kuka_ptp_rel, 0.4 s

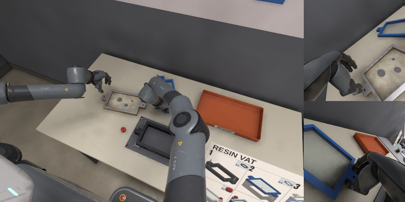R joints 85 10 -108 44 -106 75 -62, 628 -31 877, 0 0 -100, 52 -86 0, 24, tips 17 26 123, 25 66 125, 6 66 124, -13 41 58. L joints 46 85 -71 114 40 -42 68, 581 323 973, 0 0 -100, -100 -3 0, 46, tips 17 -15 124, 26 -78 125, 6 -78 125, -13 -40 66. Torso joints 747. Base. Camera 156 -164 1699, 50 24 -83, 39 -92 -3

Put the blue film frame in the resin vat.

R: PTP_REL {A1 1.39, A2 5.96, A3 -1.67, A4 7.98, A5 -3.05, A6 -8.00, A7 -6.68}
R: GRIP(9.0)
R: SET_ring({ring_x -0.2, ring_y 1.2, ring_z -0.9})
L: PTP_REL {A1 3.55, A2 -7.35, A3 -0.26, A4 -4.32, A5 2.28, A6 -2.06, A7 -4.93}
L: GRIP(46.5)
